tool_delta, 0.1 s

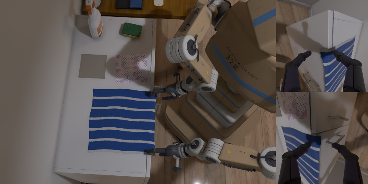R 99 1332 467, -59 81 3, 81 59 -4, 60, tips 0 -39 146, 0 38 147. L 82 1336 203, -68 73 4, -73 -68 4, 60, tips 0 39 146, 0 -38 147. Camera 1331, 0 94 35, 100 0 0

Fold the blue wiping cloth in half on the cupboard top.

R505482520503501500499t500500500i500500500 L497515518500500500499t500500500i500500500
